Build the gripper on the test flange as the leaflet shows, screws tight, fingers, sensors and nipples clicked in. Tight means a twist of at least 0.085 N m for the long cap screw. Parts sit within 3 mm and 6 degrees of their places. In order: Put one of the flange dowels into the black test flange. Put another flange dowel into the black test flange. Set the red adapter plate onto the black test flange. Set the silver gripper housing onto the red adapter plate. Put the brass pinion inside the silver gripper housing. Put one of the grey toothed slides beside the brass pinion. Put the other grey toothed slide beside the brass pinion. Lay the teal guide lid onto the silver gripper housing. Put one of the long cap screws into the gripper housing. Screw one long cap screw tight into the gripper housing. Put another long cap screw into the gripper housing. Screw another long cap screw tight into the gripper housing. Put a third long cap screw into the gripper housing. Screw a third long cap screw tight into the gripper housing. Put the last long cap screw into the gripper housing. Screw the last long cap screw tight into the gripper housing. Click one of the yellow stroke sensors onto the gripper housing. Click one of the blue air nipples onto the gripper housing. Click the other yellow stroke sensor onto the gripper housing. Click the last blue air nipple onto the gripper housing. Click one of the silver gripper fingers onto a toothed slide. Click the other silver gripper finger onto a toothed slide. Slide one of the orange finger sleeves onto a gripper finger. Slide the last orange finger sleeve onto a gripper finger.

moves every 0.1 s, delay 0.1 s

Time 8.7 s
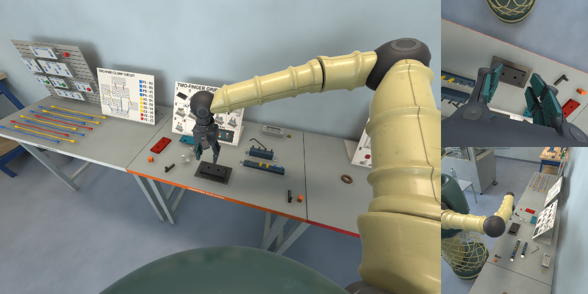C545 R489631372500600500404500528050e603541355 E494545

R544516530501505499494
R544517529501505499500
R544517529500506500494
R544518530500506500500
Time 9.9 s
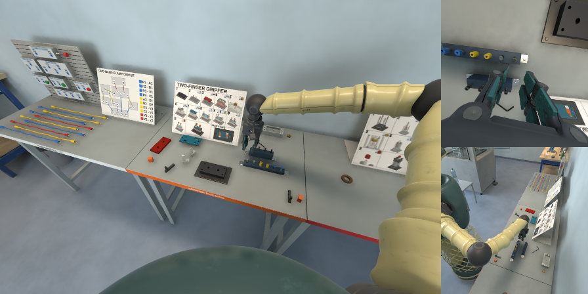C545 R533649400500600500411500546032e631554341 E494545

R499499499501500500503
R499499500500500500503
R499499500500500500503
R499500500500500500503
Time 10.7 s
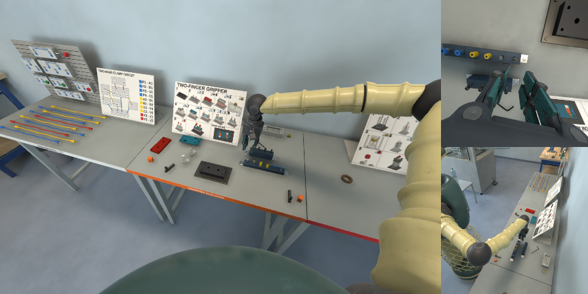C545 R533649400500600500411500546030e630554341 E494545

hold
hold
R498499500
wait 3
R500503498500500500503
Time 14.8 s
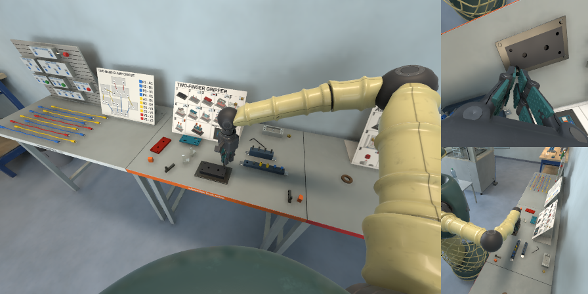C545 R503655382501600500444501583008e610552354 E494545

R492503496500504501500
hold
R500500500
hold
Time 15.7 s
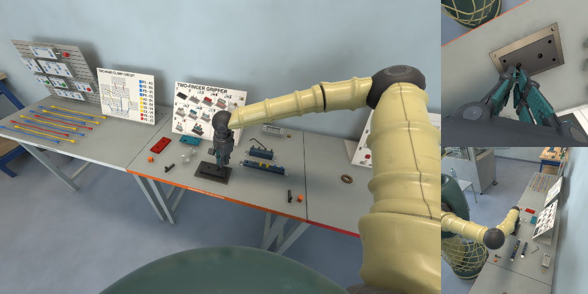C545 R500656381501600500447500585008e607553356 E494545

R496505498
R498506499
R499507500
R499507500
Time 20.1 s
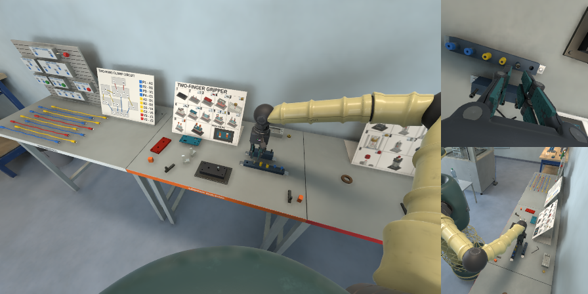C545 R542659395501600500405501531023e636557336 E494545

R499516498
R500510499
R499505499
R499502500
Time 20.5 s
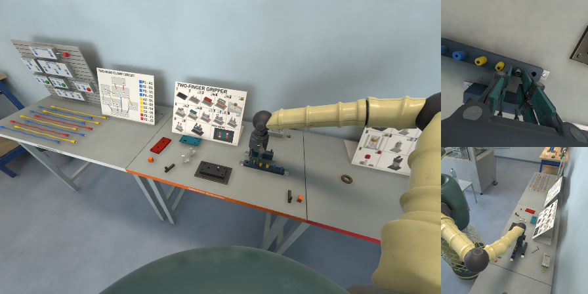C545 R541665395501600500405501531023e635560338 E494545

hold
hold
R500500499500500500477
hold
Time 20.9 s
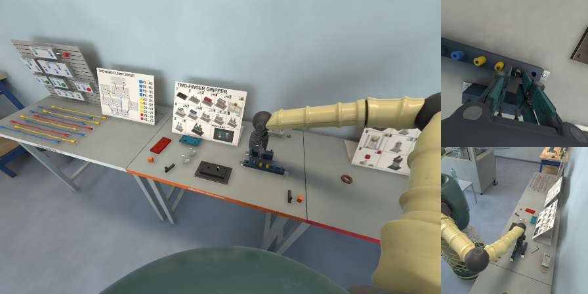C545 R541666395501600500405501531021e635560338 E494545

hold
hold
hold
hold
R499495500
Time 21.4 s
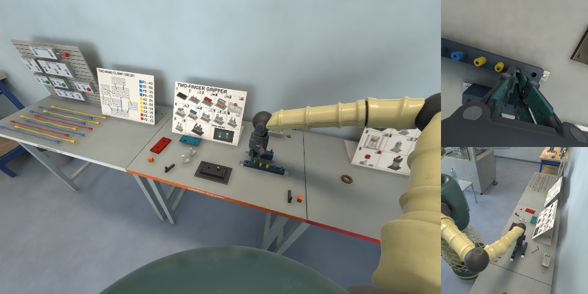C545 R542666394501600500405501531008e635560338 E494545

R499491500
R500484500
R500479500
R499475500
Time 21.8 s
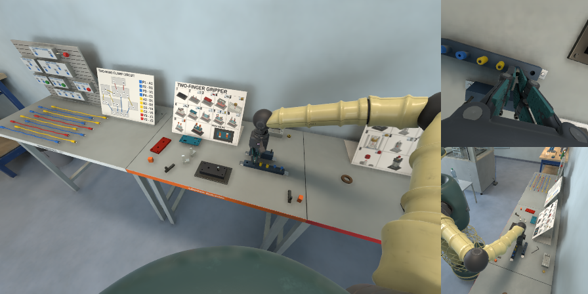C545 R542661395500600500405500531008e636557336 E494545

R497475499500501499500e503492496
R489478497500505499500
R480482495500509500500
R466488494500515500500
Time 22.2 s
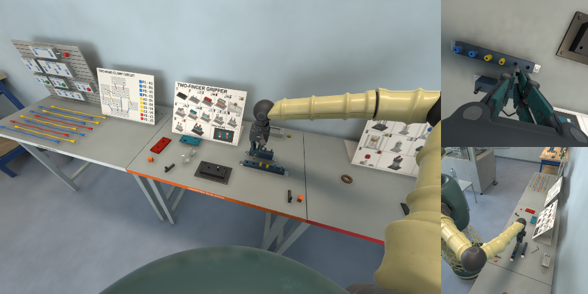C545 R538650394501600500407501536008e635553337 E494545

R454495491500521500500
R448500490500524500500
R447502490500525500500e462498526
R447504489500525501500
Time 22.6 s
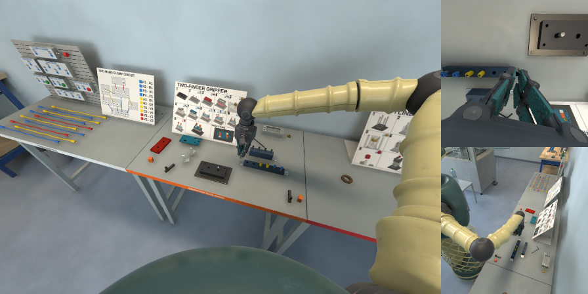C545 R519648390502600500423501564008e619550348 E494545

R448507489500525501500
R451510490500523501500
R456513491500521501500
R469513493500515501500
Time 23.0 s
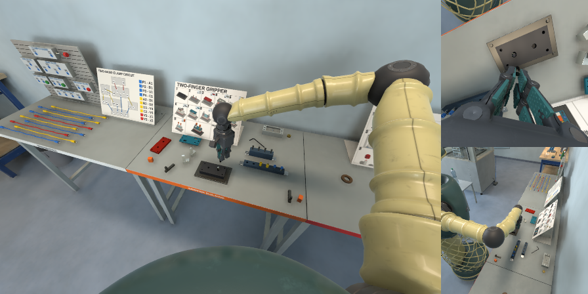C545 R499651387502600500448501585008e605550356 E494545

R482510496500509500500
R493505498
R498501499500501501500
hold
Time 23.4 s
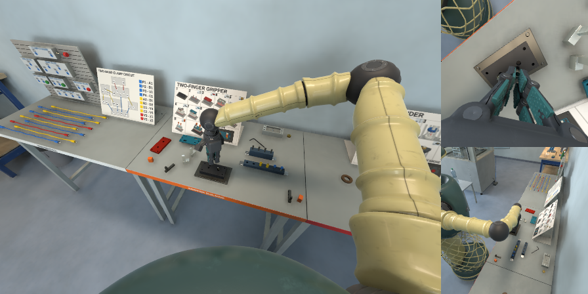C545 R489656385502600500462501592008e596552361 E494545

hold
hold
hold
R498500500501500499500
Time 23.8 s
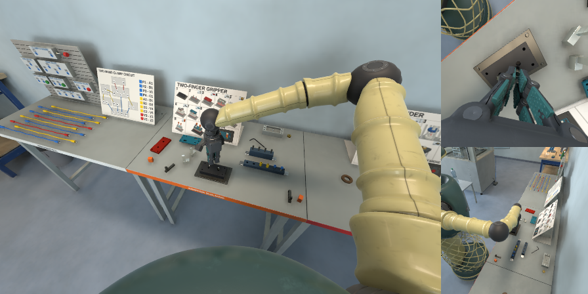C545 R489656385501600499462501593008e596552360 E494545

R497501499
R495503498500500499500
R495504498500500499500
R497505499
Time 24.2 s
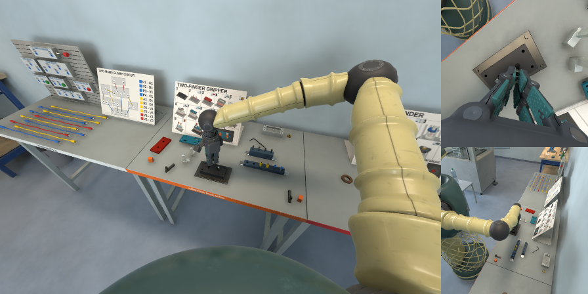C545 R488657384502600500462501593008e594552361 E494545

R498506499
R499506499e501506501
R500507500e501506501
R500508500e500504501
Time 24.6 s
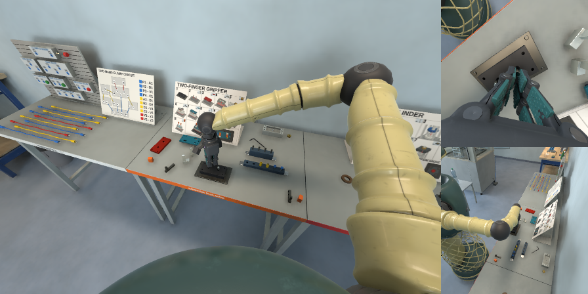C545 R487660384502600500462501593008e593554362 E494545

R500507499e499505501
R500504500
R500502500
hold
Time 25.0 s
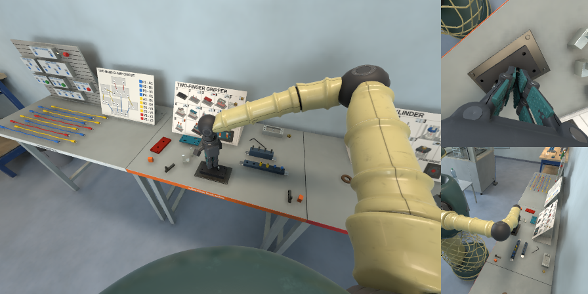C545 R487662384502600500462501593008e593555362 E494545

hold
R499502500500500499514
R499502500500500499509
R500501500
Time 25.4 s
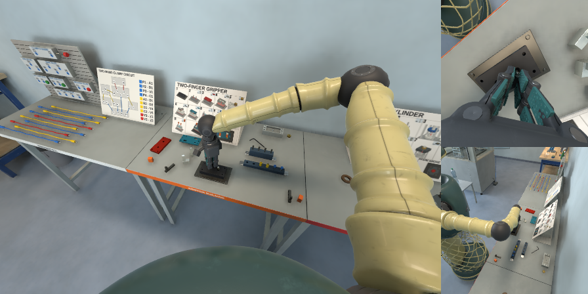C545 R487662384503600500462501593023e592555363 E494545

hold
hold
hold
R499498500
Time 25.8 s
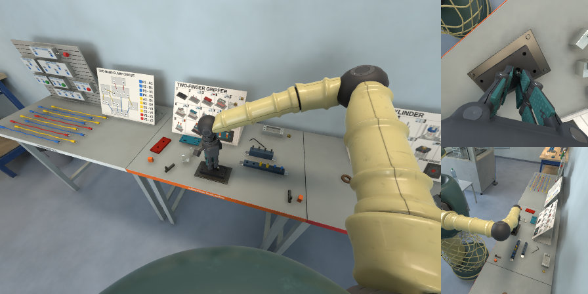C545 R487662384503600500462501593018e592555363 E494545

R499494500
R500488500
R500483500
R495480502500499500504
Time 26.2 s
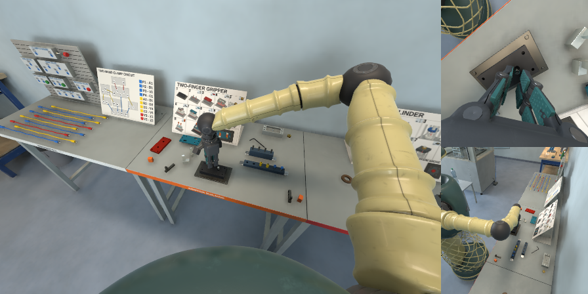C545 R487657385503600500462501593018e593552362 E494545

R488481506500497500500
R477484513500494500512
R466489519500491500500
R458494523500488500508
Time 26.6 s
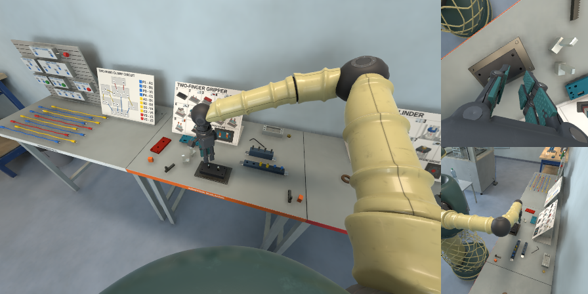C545 R477650390503600501454501589030e585550364 E494545

R456498526500487501500
R455499527500488501508
R455501526500488501500
R454503526501487501508
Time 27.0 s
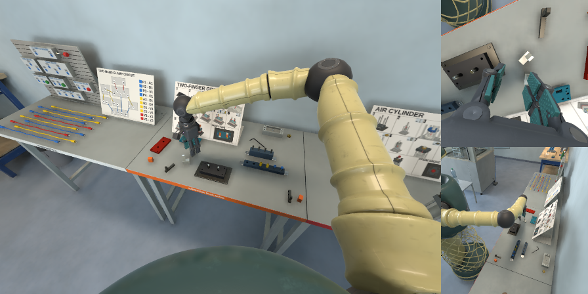C545 R460650401502600500440501580047e570553368 E494545

R455506526501487501500
R455508526501487501508
R455509526501488501500
R456511526501488500508
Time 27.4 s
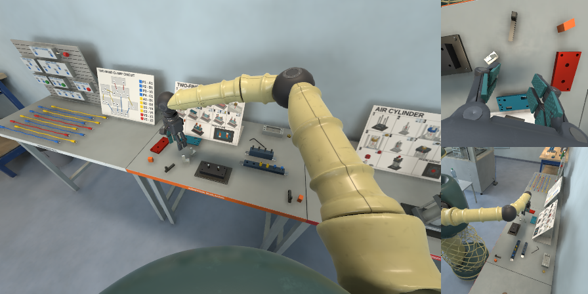C545 R438653414501600499424501565063e544562371 E494545

R456513526501488500500
R458515525501488501507
R461515523502489501500
R468513519502491501500
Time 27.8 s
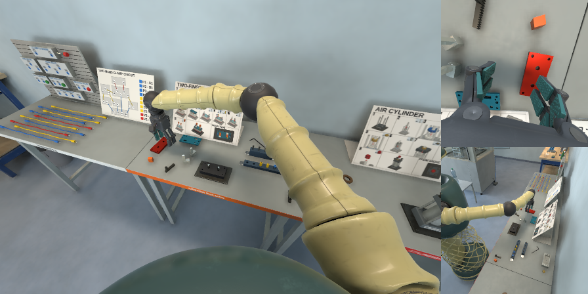C545 R420659425501600499413501550079e521572368 E494545

R478509513501494501503
R488506507501496501500
R496502504
hold
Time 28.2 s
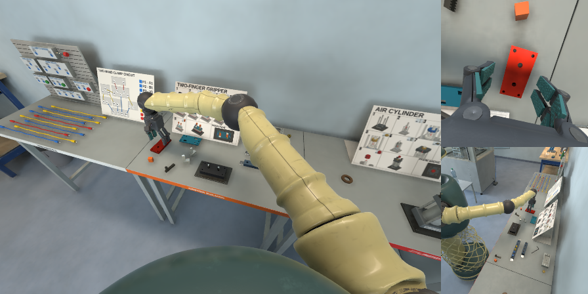C545 R413662429500600499410500544082e511577366 E494545

hold
hold
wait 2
R501500499
hold
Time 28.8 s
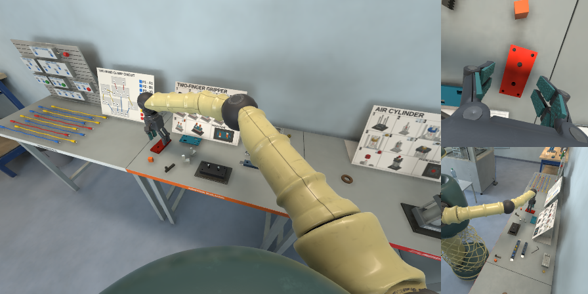C545 R413662429500600500410500544082e512577366 E494545

R500500500
hold
hold
R499503500500500499497
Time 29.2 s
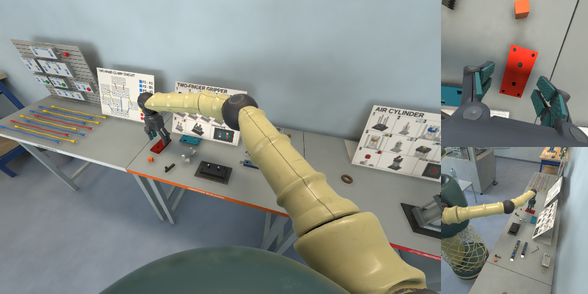C545 R414662429500600500410500544082e512577366 E494545

R499507500500500499493
R498513500500499499500
R498516501
R498516500
